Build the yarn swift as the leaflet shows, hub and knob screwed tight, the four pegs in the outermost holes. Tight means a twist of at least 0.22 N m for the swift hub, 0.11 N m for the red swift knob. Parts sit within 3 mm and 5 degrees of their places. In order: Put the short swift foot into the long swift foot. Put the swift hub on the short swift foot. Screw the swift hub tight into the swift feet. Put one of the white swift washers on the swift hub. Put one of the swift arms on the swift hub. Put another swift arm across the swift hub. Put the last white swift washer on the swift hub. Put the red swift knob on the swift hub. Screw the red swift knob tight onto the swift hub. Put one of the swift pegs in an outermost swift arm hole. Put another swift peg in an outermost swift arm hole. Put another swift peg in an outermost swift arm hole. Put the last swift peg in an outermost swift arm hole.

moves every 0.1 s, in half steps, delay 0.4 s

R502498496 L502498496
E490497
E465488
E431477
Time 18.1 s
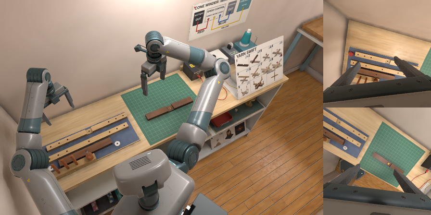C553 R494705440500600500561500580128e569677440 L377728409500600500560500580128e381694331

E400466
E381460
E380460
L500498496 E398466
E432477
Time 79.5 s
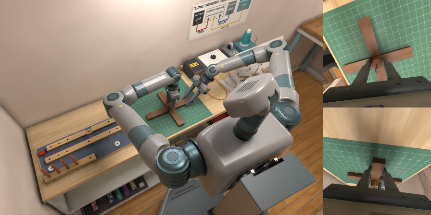C553 R541771468443576470547500412039e650674474 L518767456500600500466500594050e450699404

L500498497500500500497
hold
L500498497501500499497
hold
L497498497500500500497
L497498497500500500500
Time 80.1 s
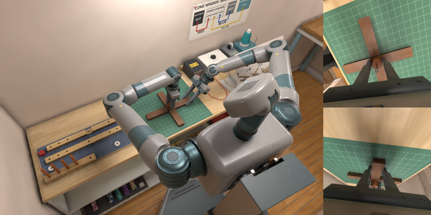C553 R541771468443576470547500412039e650674474 L518767456500600500466500594045e451699404

L499498499500500500497
L500498497
L500498497500500500497
hold
L499498499500500500497
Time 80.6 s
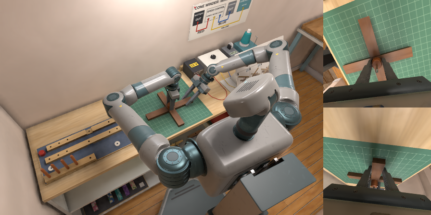C553 R541771468443576470547500412039e651674474 L518767456500600500466500594036e450699404

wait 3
L500500497
L500500497500502500500
L500502497500520500500
L500502497500542500500
L500502497500574500500
L500502497500602500500e499480504
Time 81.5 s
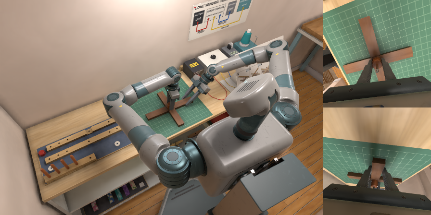C553 R541771468443576470546500411039e650674474 L518767456500600500466500594034e450699404

L500502497500618500500
L500500497500626500500
L500500497500628500500
L500500497500628500500
L500500497500628500500e499478504
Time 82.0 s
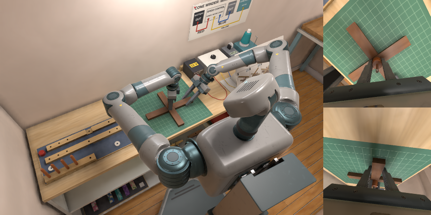C553 R541771468443576470546500411039e651674474 L518767456500600500507500600034e450698404

L500500497500628500500
L500500497500628500500
L500500497500628500500
L500500497500628500500
L500500497500628500500e500482503
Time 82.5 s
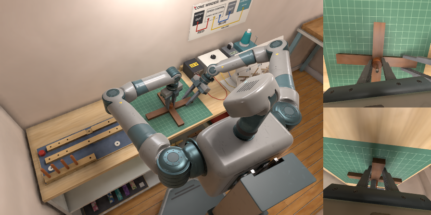C553 R541771468443576470546500411039e651674474 L518767456500600500577500564034e450694405

L499500496500626500500
L499500496500626500500
L499500496500626500500
L499498496500628500500
L497498497500628500500e500484503
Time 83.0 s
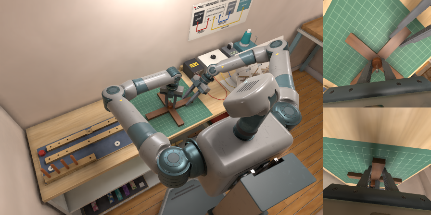C553 R541771468443576470546500411039e651674474 L518767456500600500595500470034e450690406

L497498497500628500500
L497498497500626500500
L499498499500626500500
L499498499500626500500
L499498499500628500500e504488504
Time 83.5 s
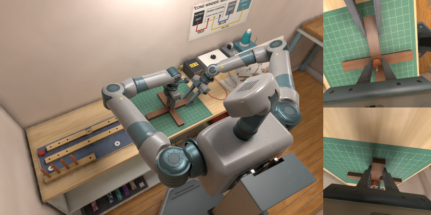C553 R541771468443576470547500411039e650674474 L518767456500600500536500407034e450687406

L500498497500628500500
L500500497500628500500
L500500497501626499500
L500500497501626499500e503490503
L500498497501626499500
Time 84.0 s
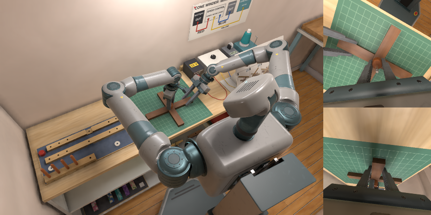C553 R541771468443576470546499411039e650674474 L518767456500600500449500414034e450685407

L499498499500628500500
L499498499500628500500
L499498499500624500500
L500498497501606499500e501494501
L500498497501584499500
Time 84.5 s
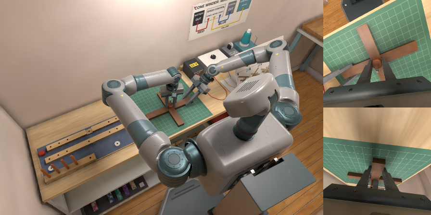C553 R541771468443576470546500411039e651674474 L518768456500600500401500486034e450682407

L500498497500552500500
hold
L500498497500510500500
hold
hold
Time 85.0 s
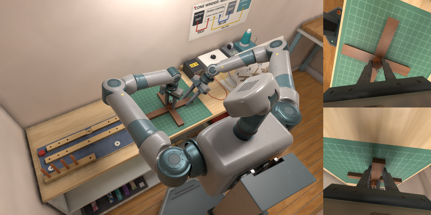C553 R541771468443576470546500411039e651674474 L518768456500600500419500558034e450681407

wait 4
L500500500
hold
hold
hold
L499500499501500499516
hold
hold
hold
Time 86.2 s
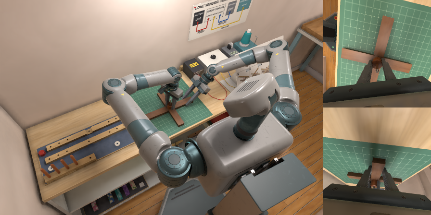C553 R542771468443576470546500411039e650674474 L518768456500600499423500564034e451680408

L500498497500488500500
L500498497500468500500
L500498497500436500500
L500498497500406500500
L500498497500382500500e500504500
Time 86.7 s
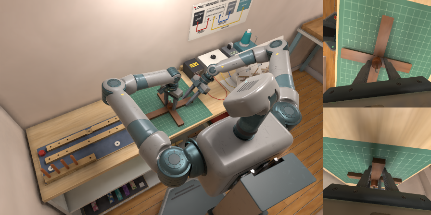C553 R541771468443576470547500412039e650674474 L518768456501600500423500564050e450681407

L500498497500370500500
L500498497500366500500
L500498497500366500500
L500498497500364500500
L499500496500364500500
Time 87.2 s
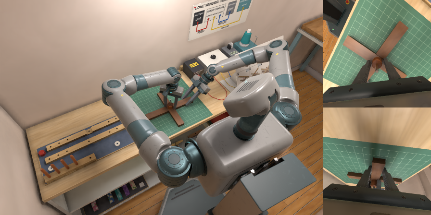C553 R541771468443576470547500412039e650674474 L518768456501600500403500524050e450682407

L500500497500364500500e504512501
L499498499500364500500
L499498499500366500500
L499498496500366500500
L499498496500366500500e503514500
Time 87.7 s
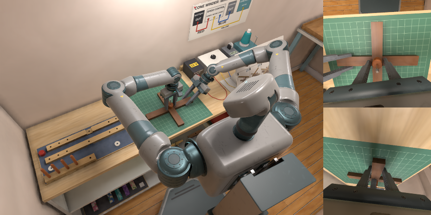C553 R541771468443576470547500412039e651674474 L518768456500600500419500442050e450684407

L500498497500364500500
L499498499500364500500
L499500499500364500500e501516499
L497500497500364500500
L500498497500364500500
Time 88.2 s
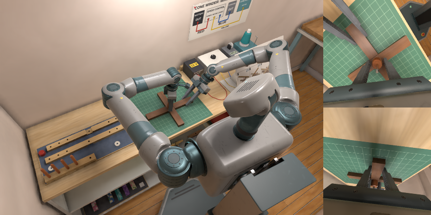C553 R541771468443576470547500412039e650674474 L518768456500600500510500401050e450686406

L500498497499364499500e501516499
L500498497500364500500
L500498497500366500500
L500498497500366500500
L500498497500366500500e503522497
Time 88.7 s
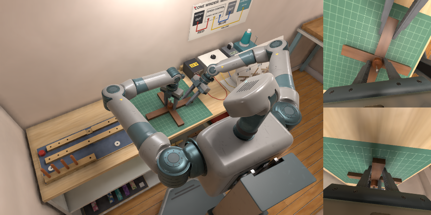C553 R541771468443576470547500412039e650674474 L518768456500600500588500452050e450689406

L500498497500364500500
L500498497501364499500
L500498497500364500500e501520496
L497498497500364500500
L499498499500364500500
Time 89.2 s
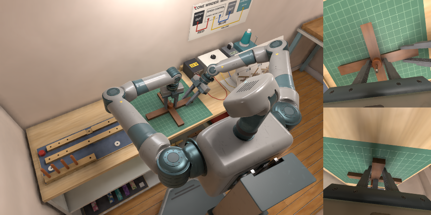C553 R541771468443576470547500412039e650674474 L518768456500600500590500544050e450693405

L500500497500376500500
L500498497500398500500e503518497
L499498499500428500500
L497498497501460501500
hold
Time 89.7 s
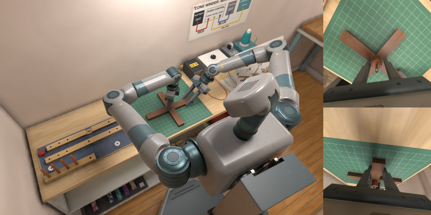C553 R541771468443576470547500412039e650674474 L518768456500600500515500599050e450697404

hold
hold
L500498497
L500498497500500500497
hold
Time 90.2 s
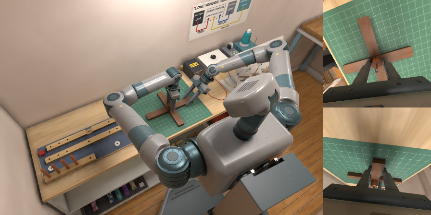C553 R541771468443576470547500412039e650674474 L518768456500600500466500594050e451700404

L500498497500500500497
hold
L500498497501500499497
hold
L499498499500500500497
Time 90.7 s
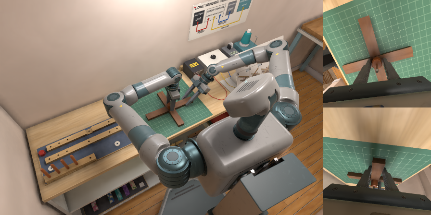C553 R541771468443576470547500412039e650674474 L518768456500600500466500594044e451700404

L499498499500500500500
L499498499500500500497
hold
L500498497500500500497
hold
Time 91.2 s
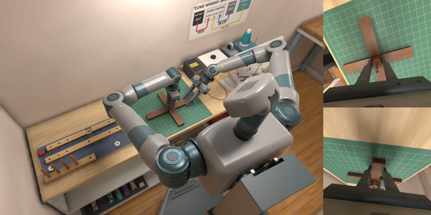C553 R541771468443576470547500412039e650674474 L518768456500600500466500594038e451700404

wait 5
L499500499500504500500
L499500499500520500500
L499500499500542500500
L497500497501574499500
L499500499501602499500e499482504
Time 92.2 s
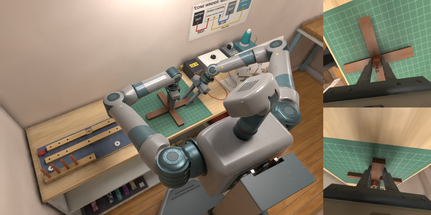C553 R541771468443576470546500411039e650674474 L518768456500600500466500594034e451700404

L499500499500620500500
L499500499500626500500
L499500499500628500500
L499500499500628500500e499478504
L499498499500630500500
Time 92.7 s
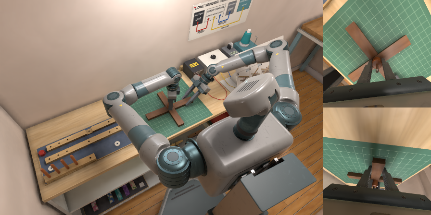C553 R541771468443576470546500411039e650674474 L518768456500600500508500600034e450698404

L499498499500630500500
L499500499500628500500
L499500499500628500500e501484504
L500500497501628499500
L500498497501630499500
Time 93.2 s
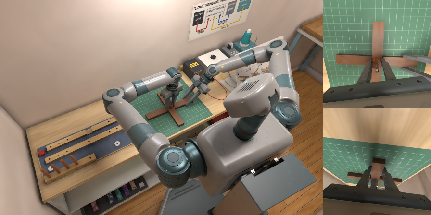C553 R541771468443577470546500411039e650674474 L518768456500600500584500555034e450694405

L500498497500630500500e500484503
L500498497500630500500
L500498497500628500500
L500498497501628499500e500482503
L500498497501628499500
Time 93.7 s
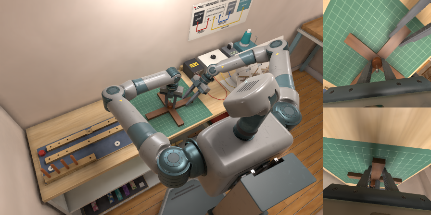C553 R541771468443577470546500411039e650674474 L518768456500600500595500467034e450690406

L500498497501628499500
L500498497501630501500
L500498497501626501500
L500498497500610500500
L500498497500586500500
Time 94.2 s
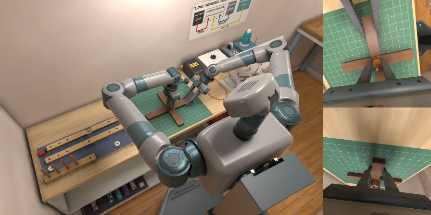C553 R541771468443577470546500411039e650674474 L518768456500600500532500405034e450687406

L500498497500552500500
L500498497500526500500
hold
hold
hold
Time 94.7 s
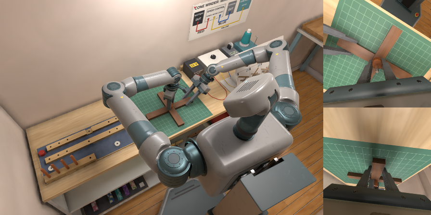C553 R542771468443577470547499412039e650674474 L518768456500600500456500410034e450685407

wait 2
L500498497501520499500e501496501
L500498497501542499500
L500498497500574500500
L500498497500598500500
L499498499500614500500e503490503
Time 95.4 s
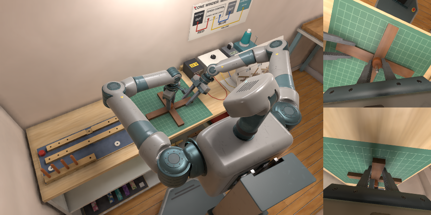C553 R541771468443577470547500412039e650674474 L518768456500600500450500413034e450685407

L499498499500620500500
L499498499500622500500
L500498497500622500500
L499498496500624500500e503492503
L499498496500620500500
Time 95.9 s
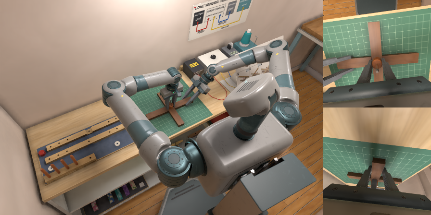C553 R542771468443577470547500412039e650674474 L518768456500600500410500455034e450683407

L499498496500604500500
L500498497500582500500
L500498497500552500500
hold
hold
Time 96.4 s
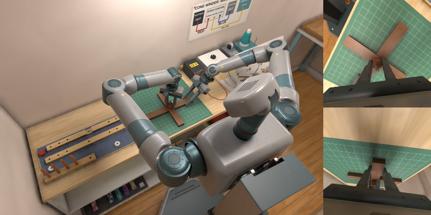C553 R541771468443577470547500412039e650674474 L518768456500600500408500539034e451681407

hold
hold
hold
hold
L500498497500500500516
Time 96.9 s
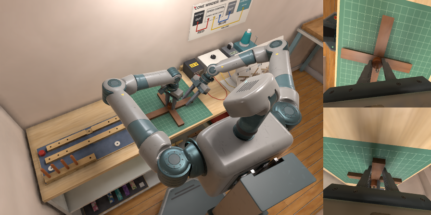C553 R541771468443576470547500412039e650674474 L518768456500600500423500564034e451681407

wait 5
L497498497501488499500
L497498497501468499500
L497498497500436500500e500500500
L500498497500406500500
L500498497500382500500
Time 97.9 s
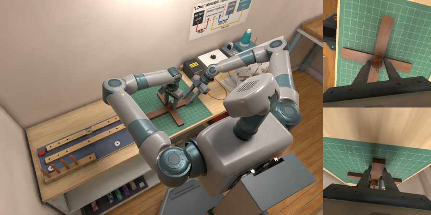C553 R541771468443576470547500412039e650674474 L518768456500600500423500564050e451681408

L500498497500370500500
L499498499500366500500
L500498497500366500500e504512501
L500498497500366500500
L500498497500364500500
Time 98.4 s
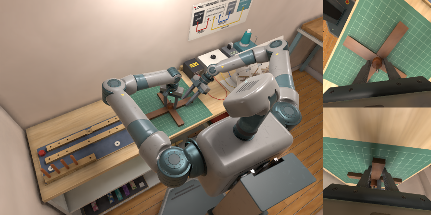C553 R541771468443576470547500412039e650674474 L518768456500600500403500523050e451681407

L499500499500364500500e499510499
L499498499500364500500
L499498499500364500500
L500496497500364500500
L499498496500366500500
